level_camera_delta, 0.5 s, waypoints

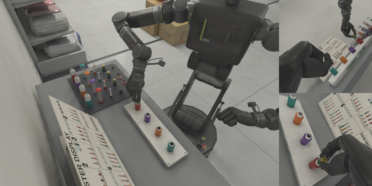R 6 644 590, 0 100 -4, -28 -4 -96, 5, tips 14 37 124, 23 57 126, 6 57 125, -11 43 56, -22 41 51. L 349 635 444, -79 61 -10, 62 77 -15, 0, tips 35 -65 102, 21 -42 64, 6 -40 64, -10 -38 59, -22 -37 55. Base. Camera 741, 1 72 70, 100 -2 0

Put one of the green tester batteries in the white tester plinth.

R501515500500500500495t502513496i499492497m500495498r501500500l500500500 L500500500t500500499i500500500m500500500r500500500l500500500 B500500500
